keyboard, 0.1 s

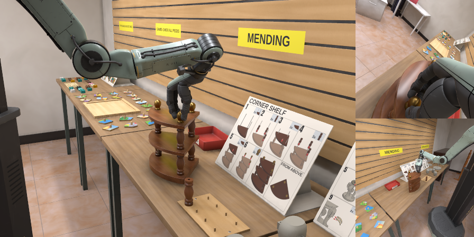R 5 326 1137, 0 100 1, -59 -1 81, 18, tips 17 35 148, 29 70 149, 6 75 150, -13 52 67. Base. Camera 576, 0 29 96, 100 0 0

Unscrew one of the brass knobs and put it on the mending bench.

> x10
